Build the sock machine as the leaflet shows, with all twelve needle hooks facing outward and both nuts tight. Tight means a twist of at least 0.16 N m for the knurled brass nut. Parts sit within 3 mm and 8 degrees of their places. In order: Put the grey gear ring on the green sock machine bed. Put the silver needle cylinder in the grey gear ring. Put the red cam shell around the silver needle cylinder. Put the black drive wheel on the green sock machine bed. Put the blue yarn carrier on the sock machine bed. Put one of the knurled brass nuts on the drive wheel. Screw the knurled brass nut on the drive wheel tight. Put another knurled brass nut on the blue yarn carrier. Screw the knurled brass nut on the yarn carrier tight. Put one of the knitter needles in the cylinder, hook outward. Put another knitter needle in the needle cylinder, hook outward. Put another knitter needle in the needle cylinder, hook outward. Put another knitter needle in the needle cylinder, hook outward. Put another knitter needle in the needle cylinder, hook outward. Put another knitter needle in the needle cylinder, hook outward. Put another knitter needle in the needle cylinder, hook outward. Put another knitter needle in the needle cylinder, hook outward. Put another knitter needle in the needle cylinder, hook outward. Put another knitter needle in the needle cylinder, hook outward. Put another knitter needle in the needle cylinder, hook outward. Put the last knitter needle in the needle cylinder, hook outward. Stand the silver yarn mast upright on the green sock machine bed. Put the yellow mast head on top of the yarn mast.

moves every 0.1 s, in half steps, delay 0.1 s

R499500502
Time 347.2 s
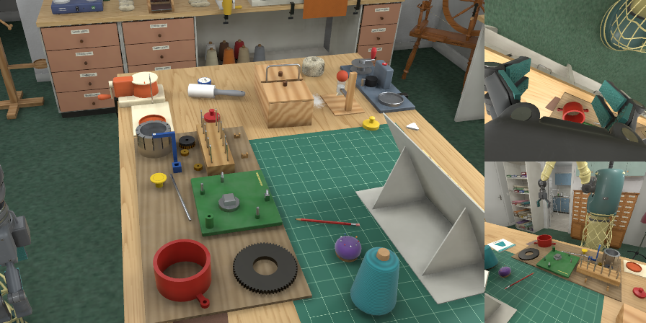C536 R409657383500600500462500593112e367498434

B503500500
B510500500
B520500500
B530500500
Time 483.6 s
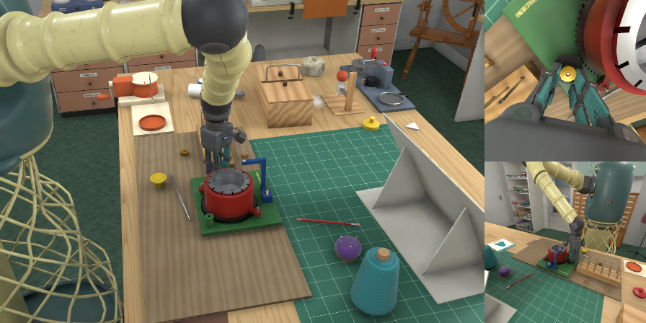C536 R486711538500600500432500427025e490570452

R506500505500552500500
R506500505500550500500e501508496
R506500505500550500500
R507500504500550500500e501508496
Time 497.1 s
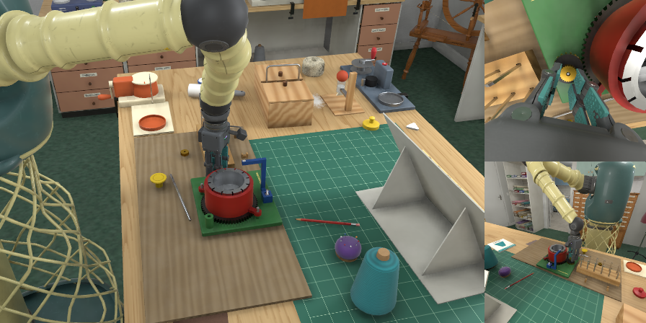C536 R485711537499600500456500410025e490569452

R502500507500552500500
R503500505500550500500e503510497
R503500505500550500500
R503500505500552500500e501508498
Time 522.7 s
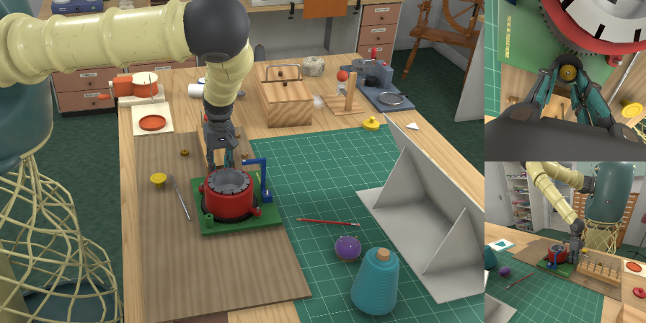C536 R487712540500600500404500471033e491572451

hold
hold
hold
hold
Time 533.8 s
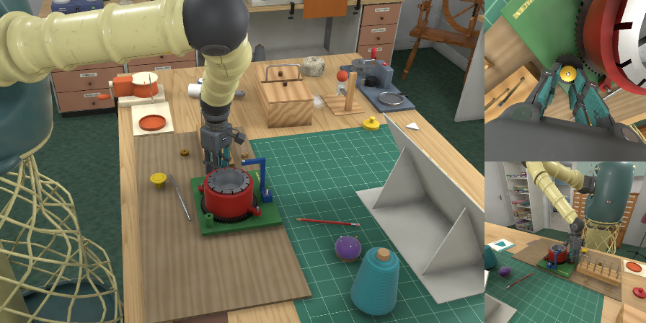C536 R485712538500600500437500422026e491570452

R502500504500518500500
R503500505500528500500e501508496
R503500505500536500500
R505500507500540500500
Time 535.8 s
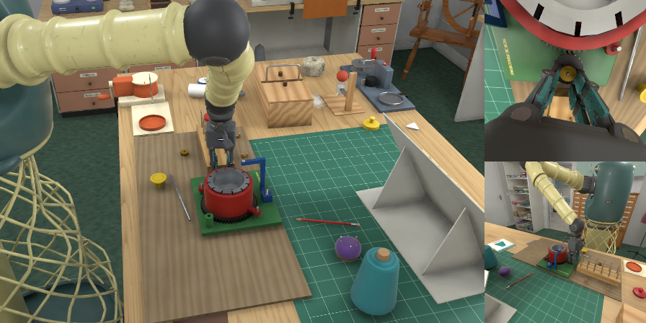C536 R489712540500600500400500508026e491574450

R504500501500540500500e501508493
R504500501500538500500
R504500501500538500500
R503500500500538500500
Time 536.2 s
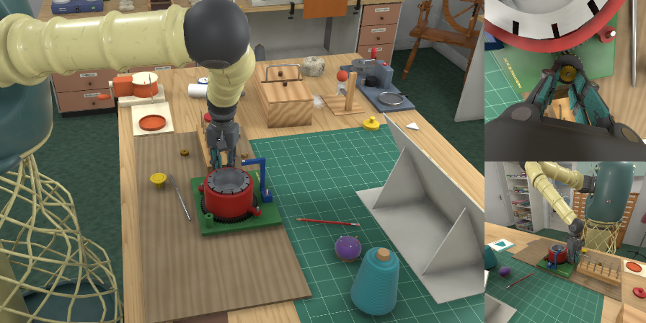C536 R490712539500600500407500536026e491574449

R503500500500532500500e499508492
R502500501500522500500
R500500500500512500500
hold
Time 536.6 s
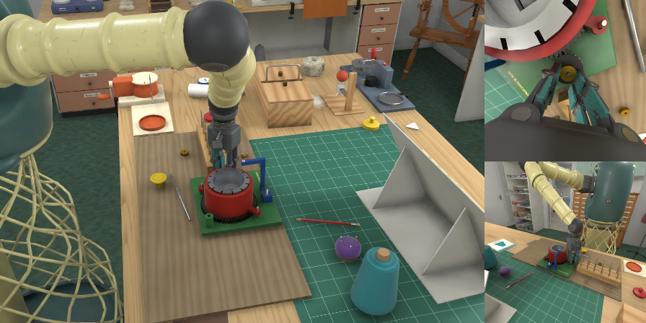C536 R490712539500600500414500550026e491575448

R499500502
hold
R499500502500502500500
R499500502500508500500
R500500500500518500500
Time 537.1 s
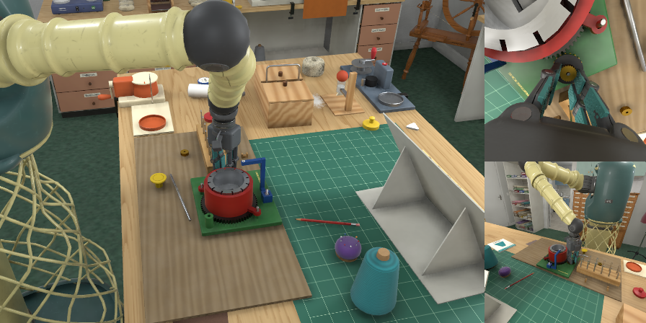C536 R490712539500600500415500552026e491575448

R503500500500528500500
R503500500500536500500
R501500498500538500500e498508490
R503500497500540500500
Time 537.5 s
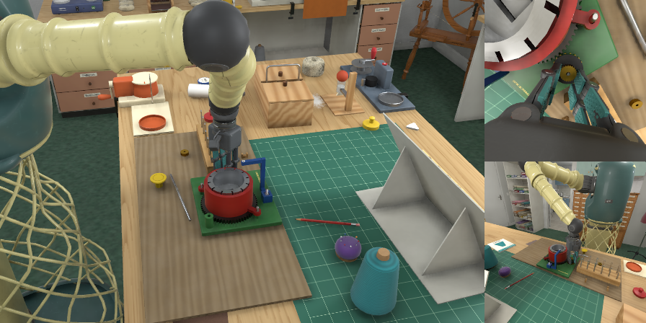C536 R491712538500600500427500569026e491576447

R503500497500540500500
R503500497500540500500
R501500498500540500500e498508490
R501500498500538500500
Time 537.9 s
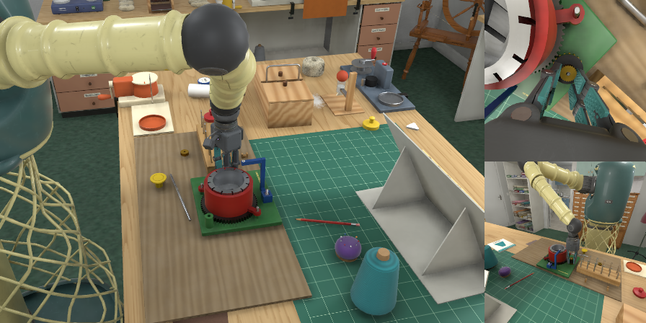C536 R492712538500600500447500585026e490576446

R501500498500530500500
R500500500500522500500
hold
R499500502500504500500
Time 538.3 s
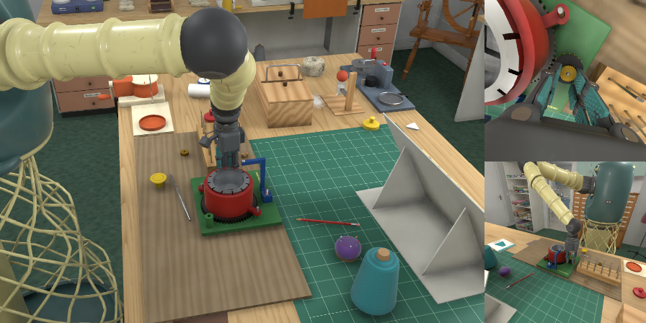C536 R492712537500600500468500595026e490577445

hold
hold
R499502502
R499502502500500500515
R499502502500500500507
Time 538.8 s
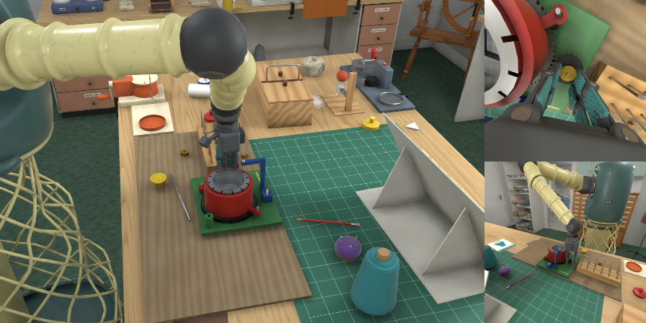C536 R492712537500600500469500595026e490577445

hold
hold
R500502500500496500500
R499502502500482500500
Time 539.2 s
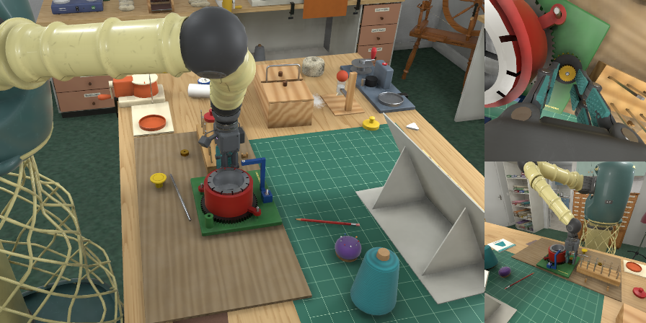C536 R492712537500600500469500595033e490577445

R498502506500464500500e503502505
R496502507500444500500
R495502509500430500500e504496511
R493502508500424500500
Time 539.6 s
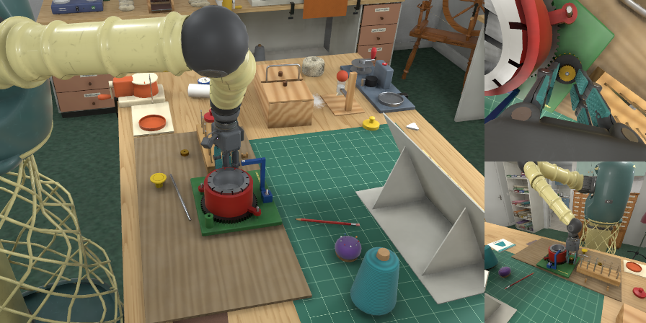C536 R491712538500600500441500581033e491576447

R492502506500422500500e501494511
R492502506500422500500
R490502505500424500500e502494510
R490502502500424500500
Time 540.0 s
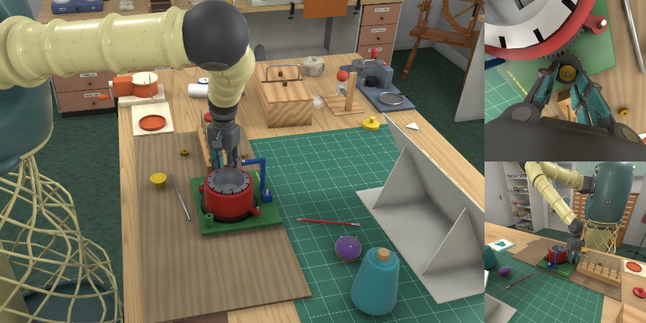C536 R490712540500600500407500536033e491574450

R489502501500422500500e500494506
R487502499500422500500
R489502498502424501500e500494506
R490502496502424501500
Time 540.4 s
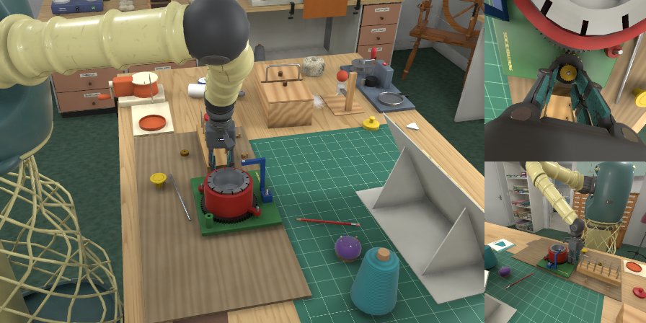C536 R488712540500600500401500486033e491573451

R490502496500424500500e499492504
R491502495500424500500
R492502493500424500500e499494502
R494502492500424500500
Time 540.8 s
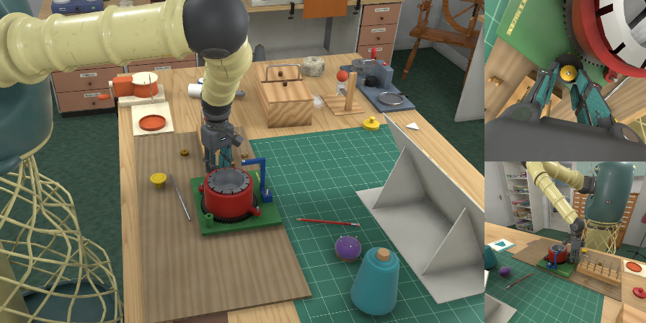C536 R485712539500600500429500430033e491570452

R494502492500424500500e499492502
R497502492500424500500
R498502490500426500500e498492499
R501502493500442500500
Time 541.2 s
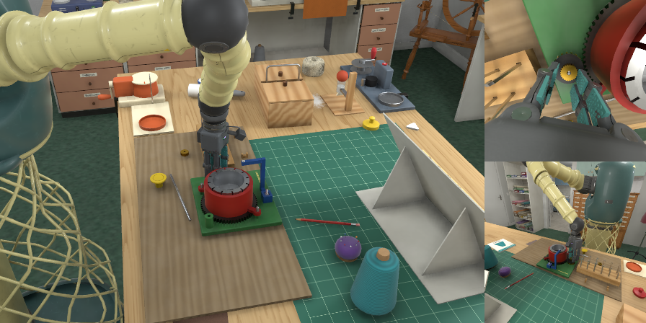C536 R484712537500600500472500404033e490568453

R501502496499460502500
R501502498500478500500
R500502500500492500484
hold
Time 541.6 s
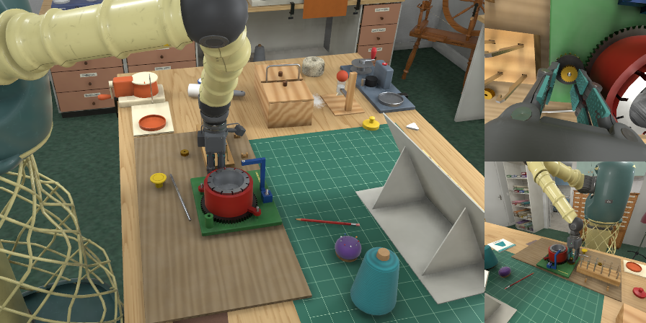C536 R484712536500600500504500400033e490567453

hold
hold
hold
hold
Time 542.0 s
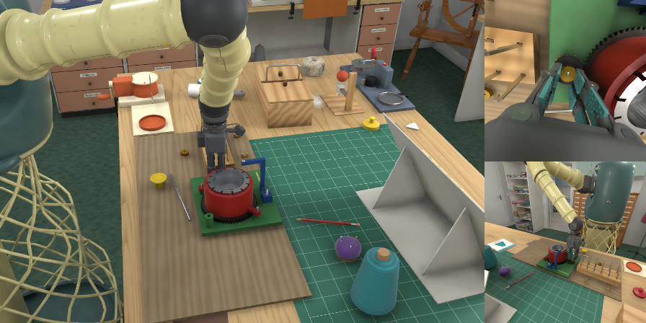C536 R484712536500600499504499400024e490566453

R499502504502510501500e501510493
R498502506502520501500
R499502507500528500500
R498502509500536500500
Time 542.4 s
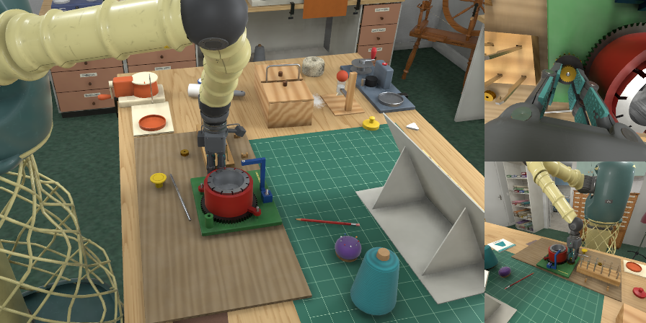C536 R484712536500600500495500400024e490567453

R499502510502540501500e501512496
R501502508500540500500
R501502508500540500500
R501502508500540500500e503510497
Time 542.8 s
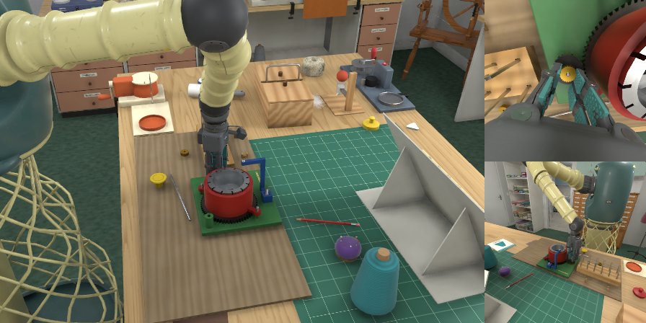C536 R485712537500600500468500405024e490568453

R501502508500540500500
R501502508500542500500
R503502508500542500500
R503502508500542500500e501510496
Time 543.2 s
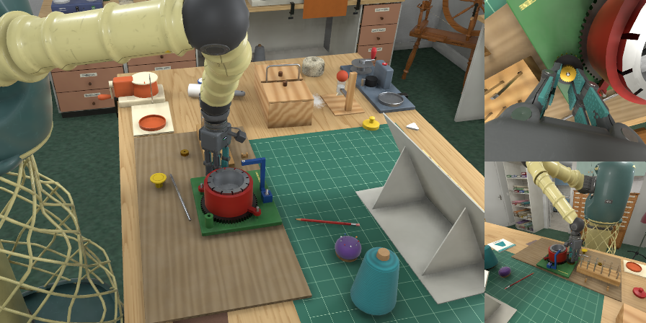C536 R485712538500600500446500416024e491569453

R503502508500542500500
R505502507500542500500
R506502505500544500500
R506502505500544500500e502510494
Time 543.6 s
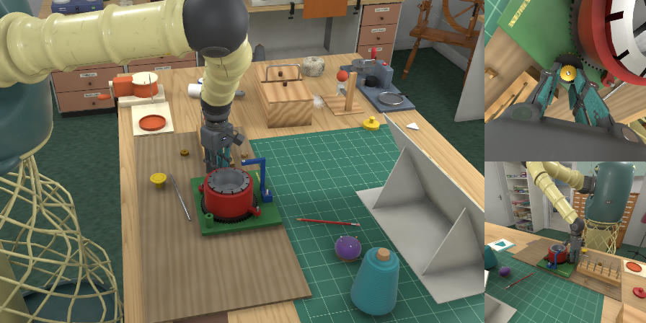C536 R486712539500600499425500434026e491571453

R506502505500542500500
R507502504500542500500
R507502504500542500500e500508494
R506502502501540498500
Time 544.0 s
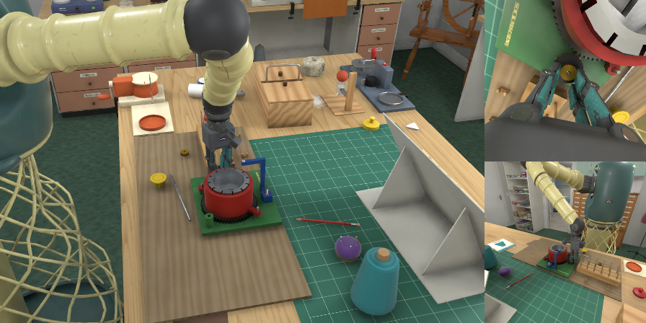C536 R487712540500600499409499458026e491572452

R504502501500532500500
R504502501500522500500
R503502500500512500500
hold
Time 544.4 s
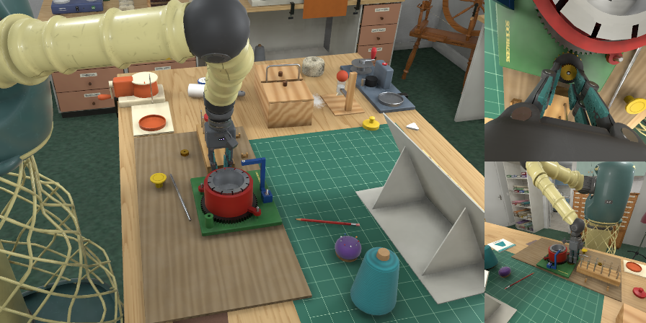C536 R487712540500600500402500480025e491573452

hold
R501502498500502500490
hold
hold
hold
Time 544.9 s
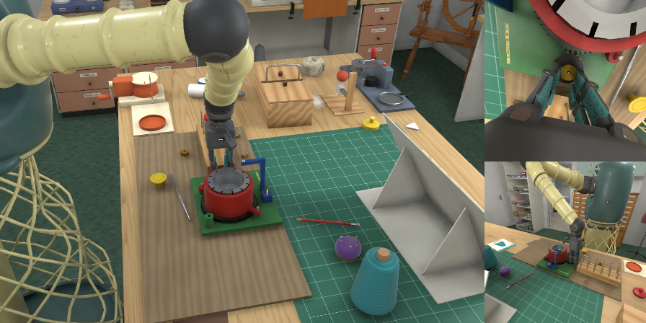C536 R488712540500600500402500482024e491573451

hold
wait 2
R501502498500504500500
R501502498500508500500
R503502500500512500500
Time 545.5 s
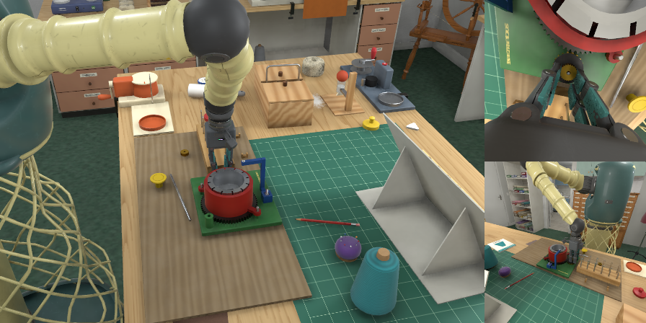C536 R488712540500600500401500483024e491573451

R503502500500516500500e501508496
R503502500500516500500
R503502500500514500500
hold
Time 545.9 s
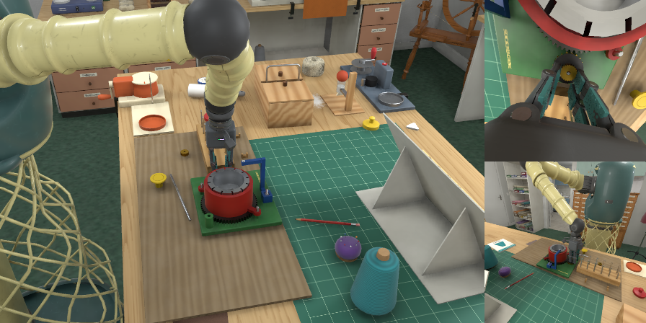C536 R488712540500600500400500490024e491573451

R500502500
hold
hold
R500502500500508500500
R502502501500512500500
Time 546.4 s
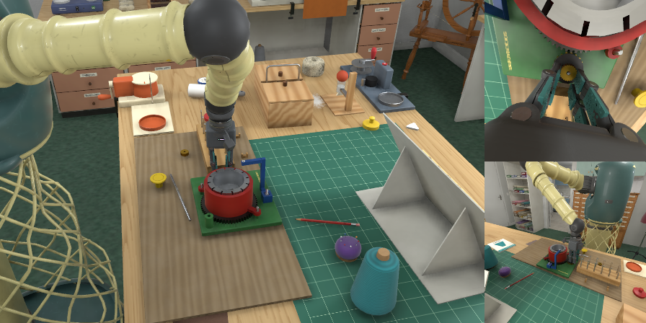C536 R488712540500600500400500492024e491573451

R502502501500518500500
R503502500500520500500
R503502500500516500500
R503502500500514500500
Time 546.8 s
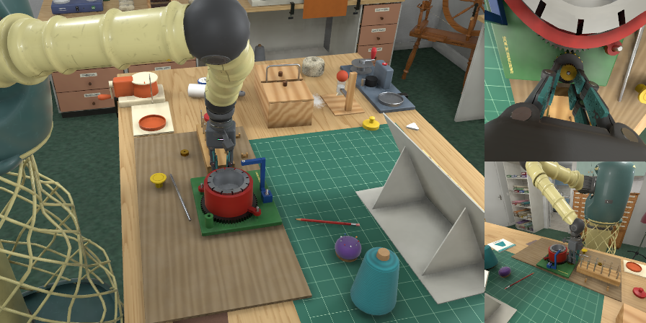C536 R488712540500600500400500501025e491573451

hold
hold
R500502500500508500500
R500502500500512500500
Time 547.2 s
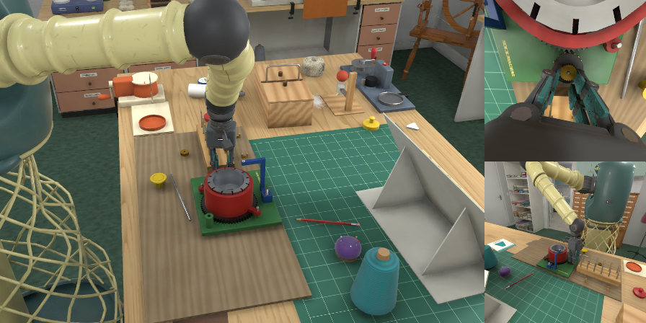C536 R489712540500600500400500505025e491573451

R503502500500516500500e500508494
R503502500500518500500
R500502500500516500500
R500502500500512500500
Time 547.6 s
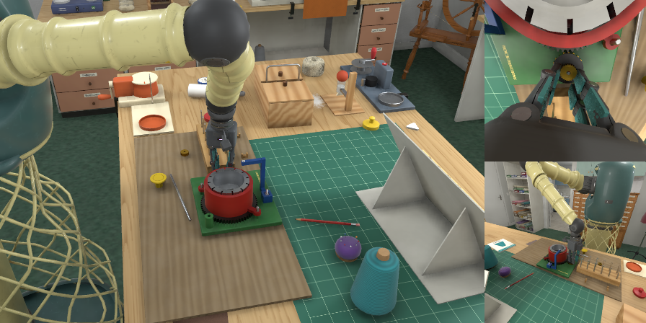C536 R489712540500600500401500514026e491574450

hold
hold
R500502500500504500515
R500502500500504500507
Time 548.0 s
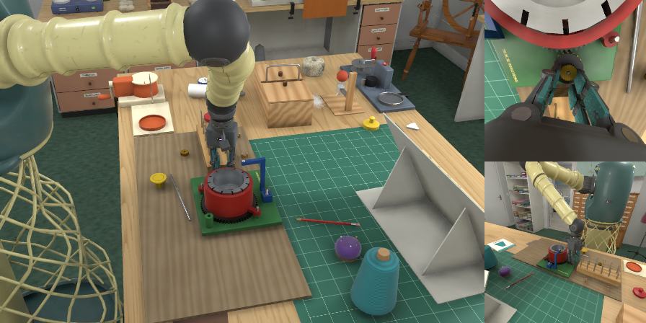C536 R489712540500600500401500517026e491574450

hold
hold
hold
hold
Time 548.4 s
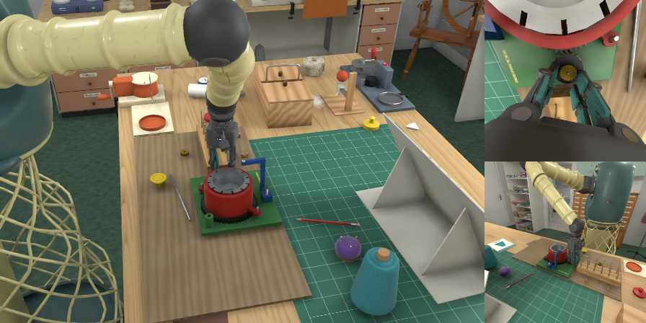C536 R489712540500600500402500518033e491574450

R499482502
R500458500e492478482
R500434500
R500420500
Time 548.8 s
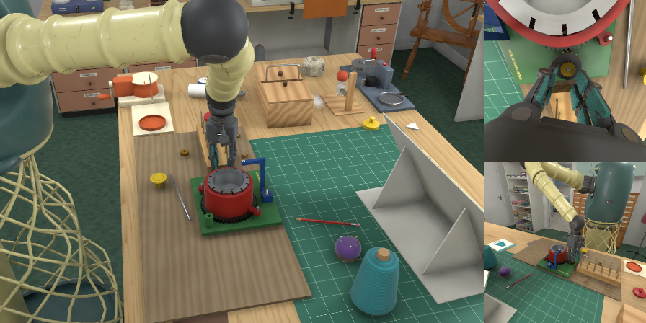C536 R489706540500600500402500519033e490572448

R496420505e480458477
R494430510499502502500
R484450521499514502500
R476468530500526500500
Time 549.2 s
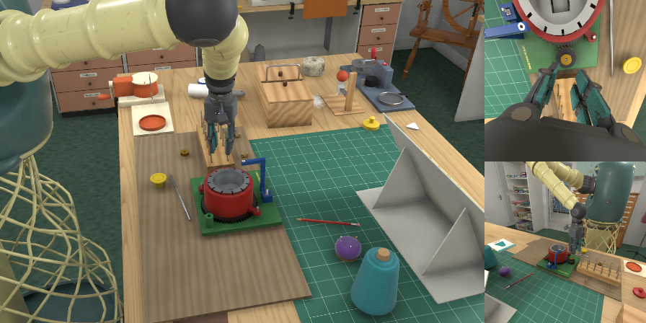C536 R488690541500600500402500520033e486563444

R469484542500532500500e508490536
R464494551500536500505
R461500551500536500500
R461502551500536500500e509498556
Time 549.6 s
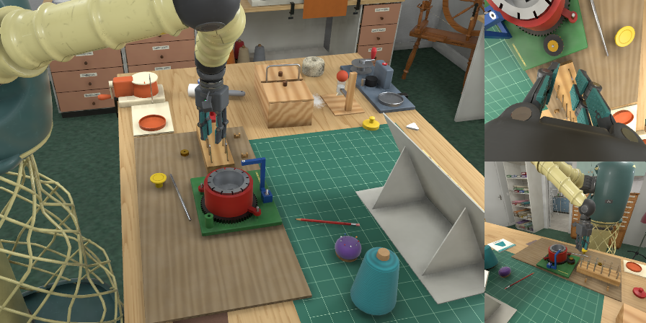C536 R481687550500600500410500544033e487559451

R462500549500536500500
R461500548500536500505
R462500549502536501505e509498556
R461502548502536501497
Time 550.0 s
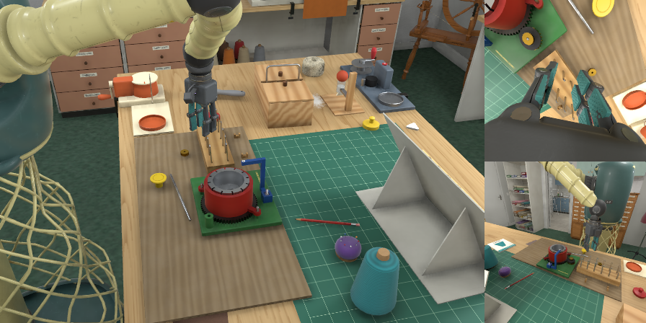C536 R472687562500600500428500569038e490557468

R462502549500536500500
R461504548500536500500e503502561
R463510548500536500500
R469522542502534501500
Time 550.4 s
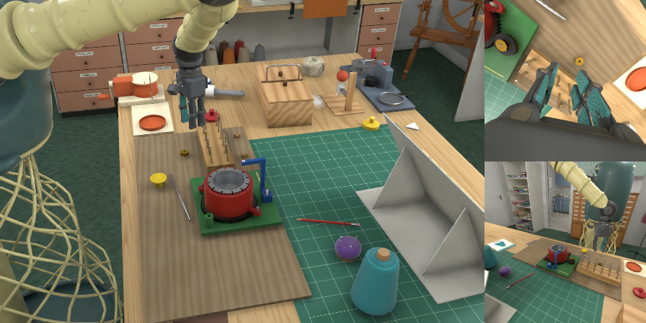C536 R465688571500600499446500584035e490557478

R478542534502520501500e507530549
R487556523
R492550512
R495538506e508528518
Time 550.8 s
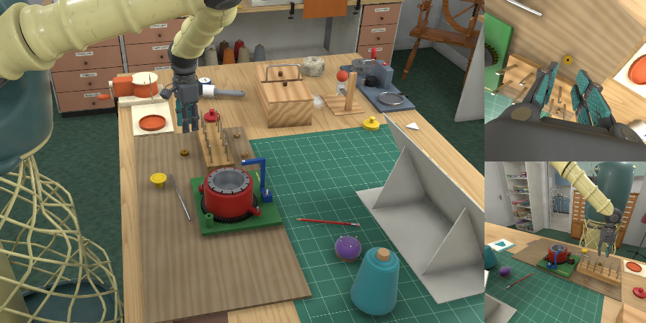C536 R461698578499600500457500590035e492564491

R495540503
R499548502
R499554502e507540517
R500552503
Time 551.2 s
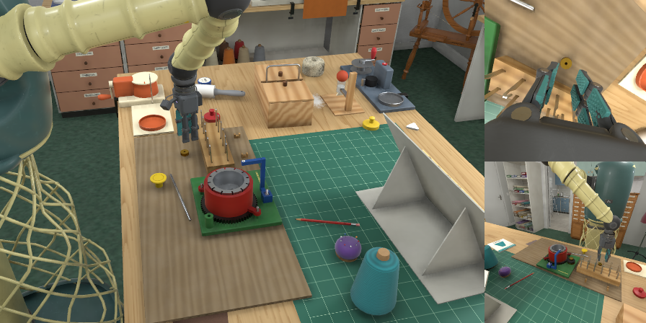C536 R460709578499600500457500590035e494571495

R499542502
R500526500
R498514499
hold
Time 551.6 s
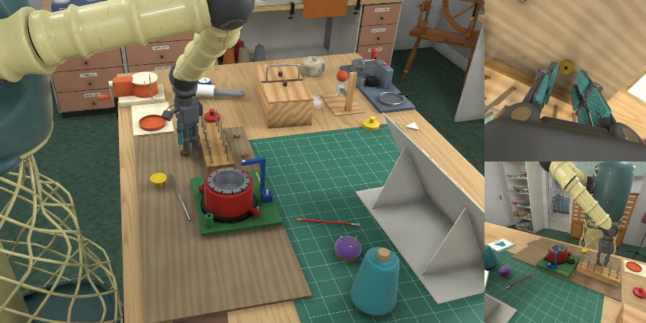C536 R460715578499600500457500590035e494575497

hold
hold
R498502499
R500506497
R500512497
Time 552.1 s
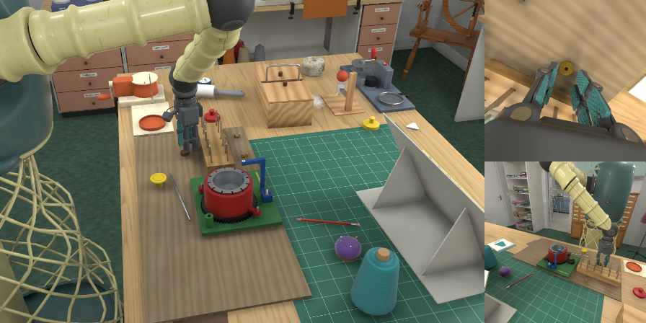C536 R460716578499600500457500590035e494576497

R500516497e503516500
R500518497
R501516498
R500512500
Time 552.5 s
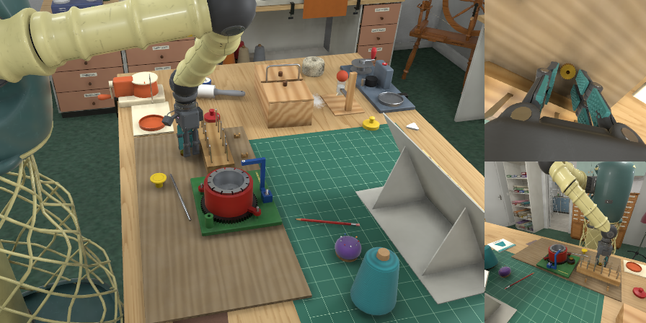C536 R460720577499600500457500590035e495579497

R500508503
hold
hold
hold
R498500499500500500492
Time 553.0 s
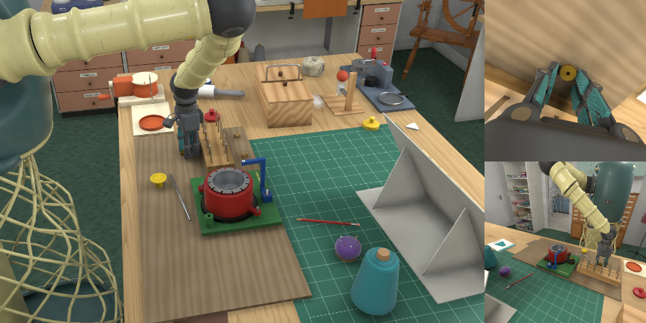C536 R460721578499600500457500590035e495580498

hold
R500500500
hold
R500500500500500500490
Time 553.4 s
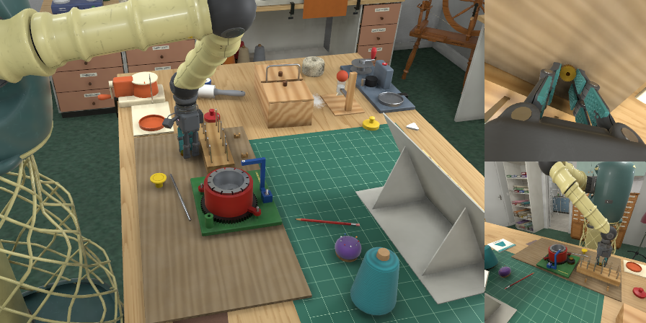C536 R460721578499600500457500590027e495580498

R500500500500500500490
R499500502500500500490
hold
hold
R500500500
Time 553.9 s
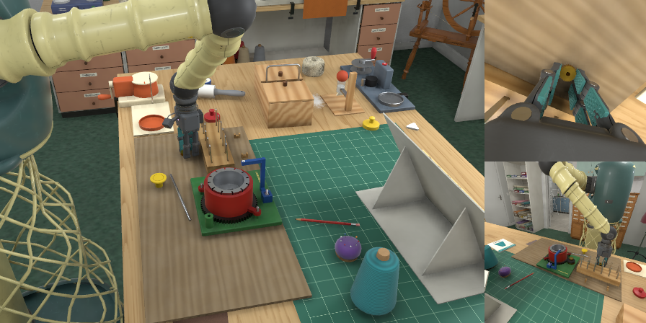C536 R460721578499600500457500590026e495580498

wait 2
R500482500
R500462500e498474487
R498442499
R498430499e493452478
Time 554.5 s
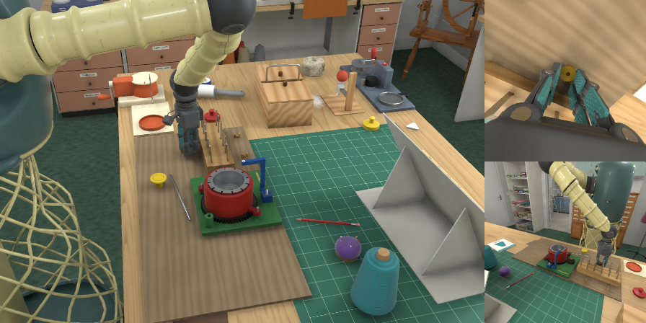C536 R460717578500600500457500590026e495577496

R498422499
R498422499e488448474
R498424499
R500426497e487454473
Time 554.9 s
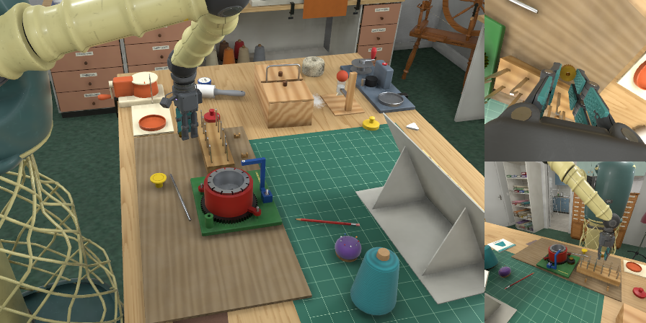C536 R460699577500600500457500590026e492563490

R503428497
R508436491e489464464
R521452479
R533472465
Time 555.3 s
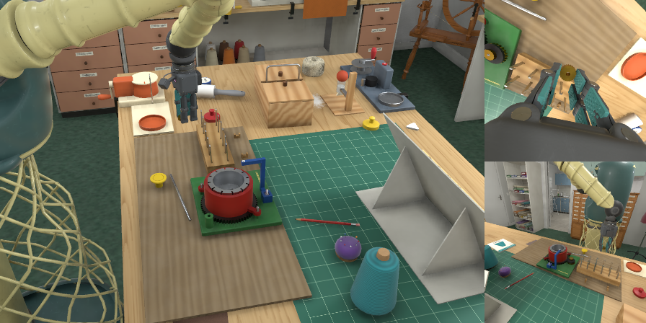C536 R461684575500600500457500590026e489555481

R547488456e496498438
R554496451
R558500449e497506434
R558498449
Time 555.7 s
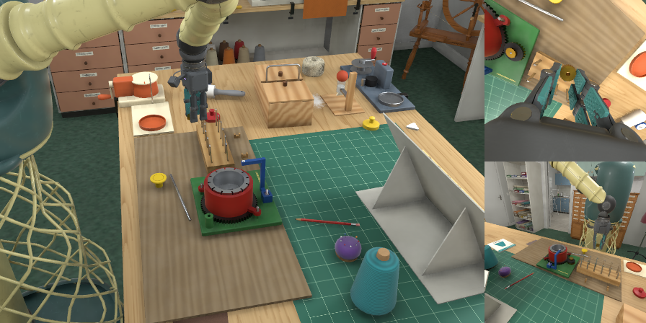C536 R472682566499600500457499590026e489555467

R556498448e493506438
R555500447
R555500447e491510441
R556500448
